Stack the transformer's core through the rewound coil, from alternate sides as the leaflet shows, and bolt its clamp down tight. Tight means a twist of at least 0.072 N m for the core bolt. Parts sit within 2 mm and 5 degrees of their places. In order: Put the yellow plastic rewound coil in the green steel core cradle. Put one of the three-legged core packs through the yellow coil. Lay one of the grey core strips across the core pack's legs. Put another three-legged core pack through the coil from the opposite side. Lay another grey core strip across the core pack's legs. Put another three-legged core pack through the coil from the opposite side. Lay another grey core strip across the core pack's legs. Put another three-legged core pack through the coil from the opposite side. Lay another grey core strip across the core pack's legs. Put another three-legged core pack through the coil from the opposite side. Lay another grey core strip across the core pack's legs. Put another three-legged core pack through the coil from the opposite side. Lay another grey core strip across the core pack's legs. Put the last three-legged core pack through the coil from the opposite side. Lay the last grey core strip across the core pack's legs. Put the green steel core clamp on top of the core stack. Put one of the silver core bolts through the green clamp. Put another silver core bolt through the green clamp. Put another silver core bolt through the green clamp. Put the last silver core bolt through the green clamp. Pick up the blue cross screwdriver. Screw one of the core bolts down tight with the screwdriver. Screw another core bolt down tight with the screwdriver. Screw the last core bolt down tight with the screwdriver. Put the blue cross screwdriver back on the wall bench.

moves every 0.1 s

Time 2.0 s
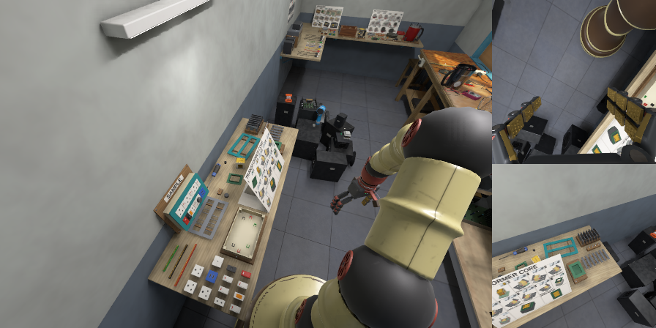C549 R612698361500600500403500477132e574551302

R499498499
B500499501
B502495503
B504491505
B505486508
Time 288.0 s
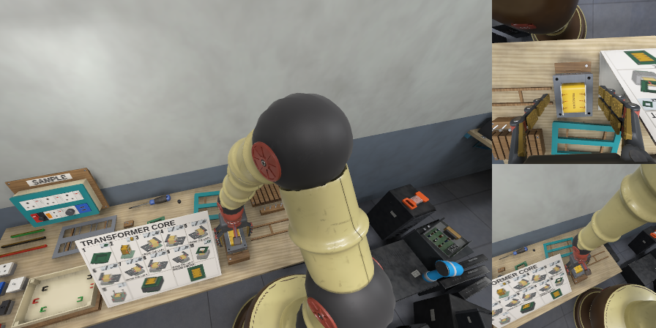C549 R489701330500600500403500474106e518539292

R501486500500507500500
R501491499500511500500
R502495500500515500500
R502498500500517500500
R502498500500517500500
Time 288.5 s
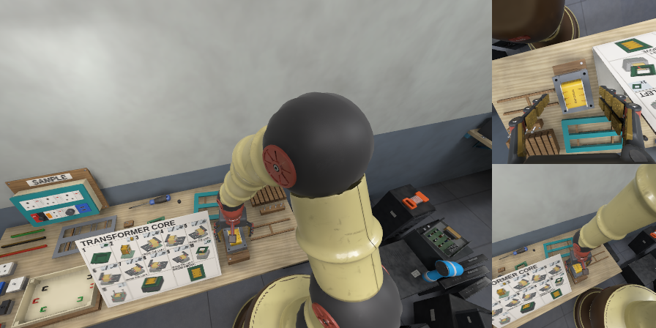C549 R490698331500600500400500495105e520537289

R502498499500517500500
R502497499500518500500
R502497499500518500500
R502497500500517500500
R502498500500517500500
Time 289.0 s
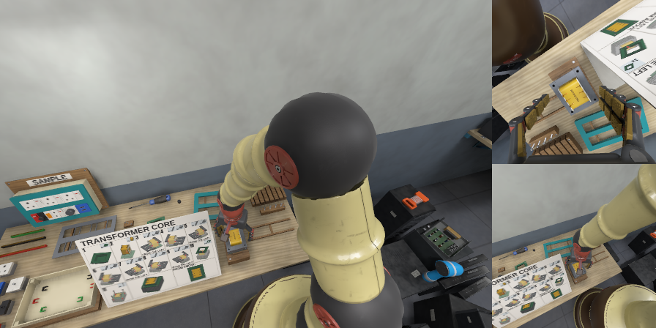C549 R490697331500600500404500527105e520537288

R502498499500517500500
R503498499500517500500
R504499500500517500500
R505500500500517500500e498500506
R505500500500517500500e498499505
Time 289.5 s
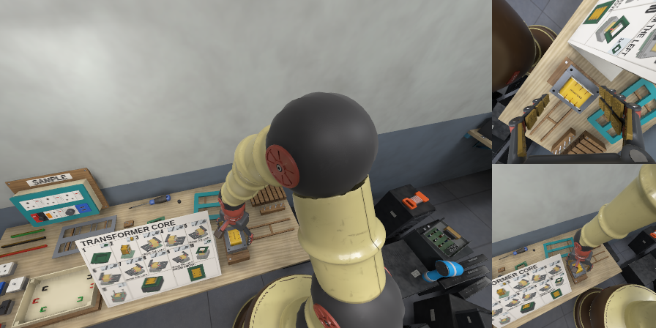C549 R491698331500600500417500556105e521537289

R504499500500518500500e498500504
R504500500500518500500
R504499501500517500500
R505499501500517500500
R505499500501517500500
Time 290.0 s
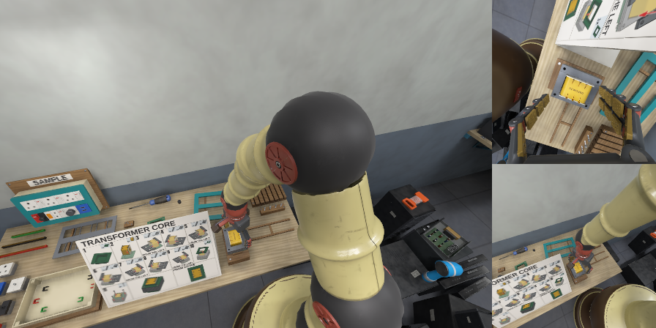C549 R493698332500600500439500579105e521537290

R505500499501517500500
R505500500500517500500
R505500501500517500500
R504501501500517500500
R504503500500515500500
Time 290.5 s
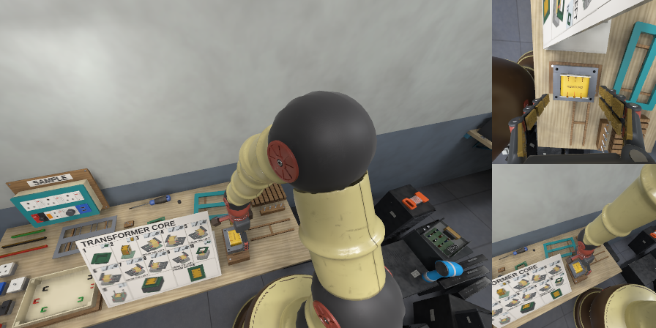C549 R495699332501600500466500594105e521538291

R503508499500509500500
R502513499
R502514499
R502510500
R502506499
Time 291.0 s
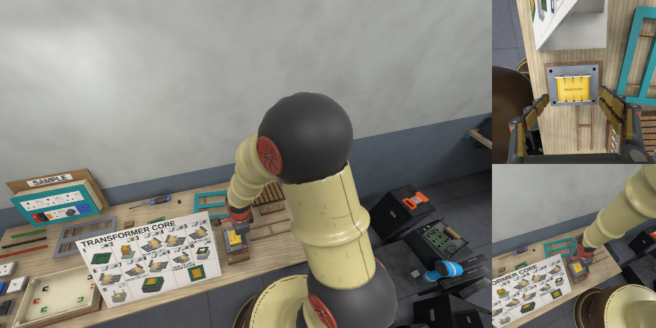C549 R496705332501600500474501597105e519541295

R502504499
R502503499
hold
hold
hold
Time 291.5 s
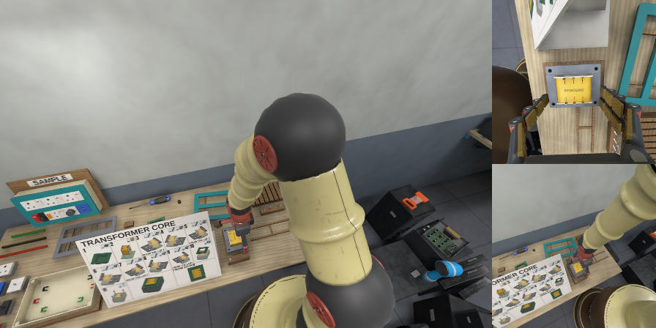C549 R496707332501600500474500596105e518542297

R501501500501501501496
R501503500
R501504500
R501503501500500500506
R501502500
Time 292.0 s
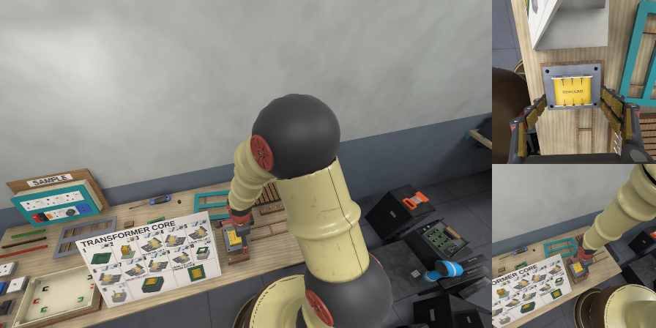C549 R496709332500600500474500597101e517543299

hold
R501499499
hold
hold
R501499500500500501488
hold
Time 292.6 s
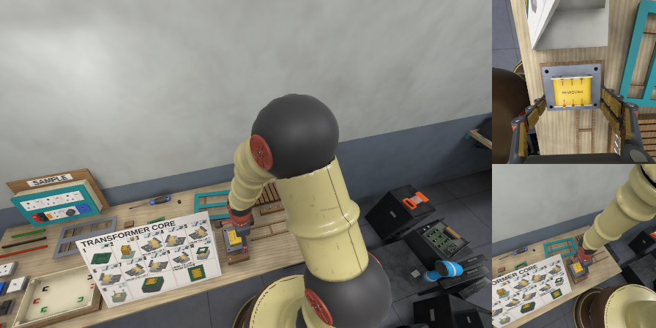C549 R496710333499600500475500597101e517543299

hold
hold
hold
hold
hold
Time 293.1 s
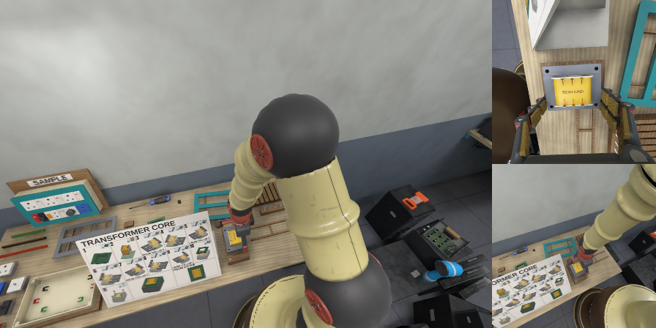C549 R496710332499600500474500597096e517544299

hold
R500499500501500500492
hold
hold
hold
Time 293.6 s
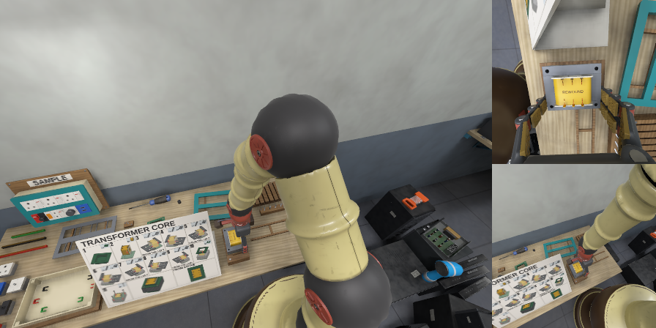C549 R496710332500600500474500597095e517544299

hold
hold
R501499500501500500514
R501499500501500500506
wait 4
R501497498
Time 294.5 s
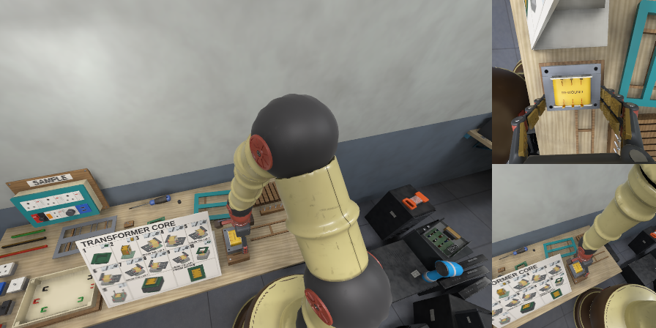C549 R496710333500600501474499597102e517544299

R501496499
R501495499
R501495499
R501495499
hold
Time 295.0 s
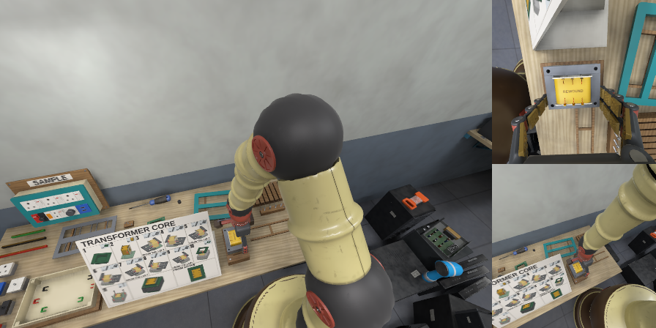C549 R496708332500600501474499597101e518543298

hold
hold
R501499500500500500488
hold
hold
R501498499
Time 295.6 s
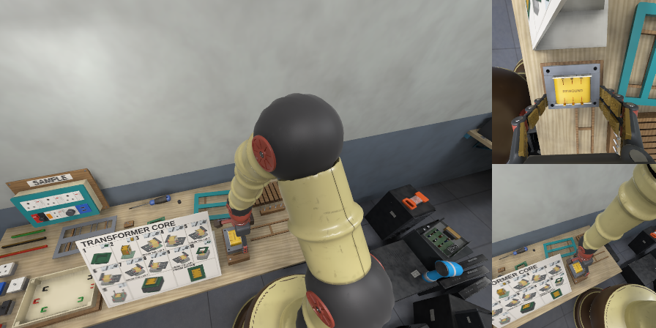C549 R496708332500600501474499597099e518543298

hold
hold
hold
R501498500500500500492
hold
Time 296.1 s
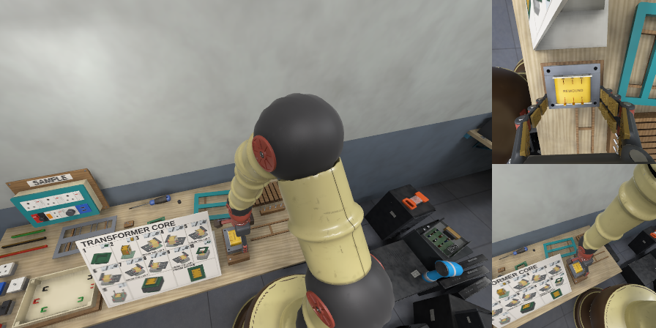C549 R496708332500600501474499597095e518543298

hold
hold
hold
R501499499500500500514
R501499499500500500508
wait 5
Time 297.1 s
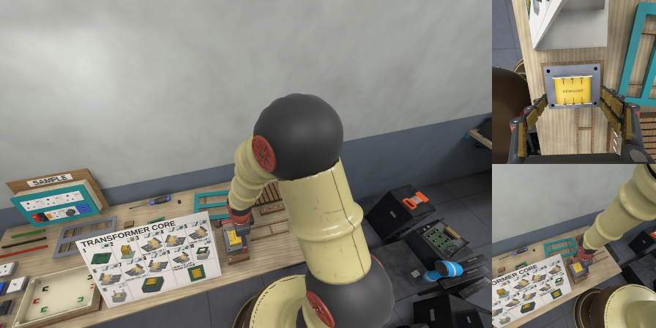C549 R496708332500600501474499597104e517543298

hold
R498498499
R492499497
R487501495
R485502494
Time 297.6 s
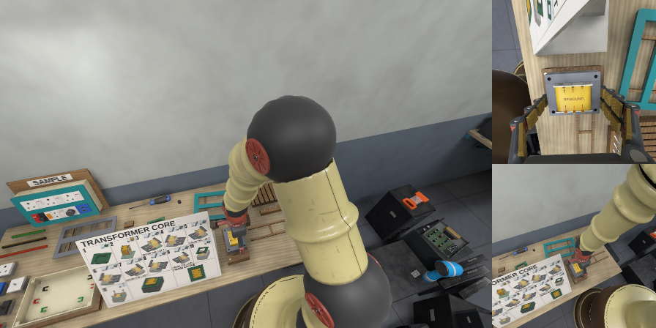C549 R492709331500600501474499597104e515543297

R485501495
R485500495
R486500496
R489500496
R492500497
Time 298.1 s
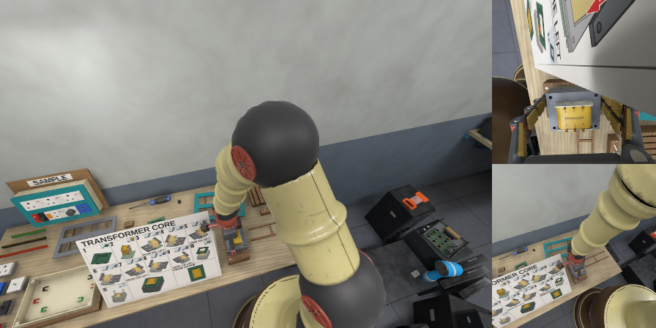C549 R485710329501600501474499597104e511544297

R495499497
R497499498
R498499499
R499499499
hold
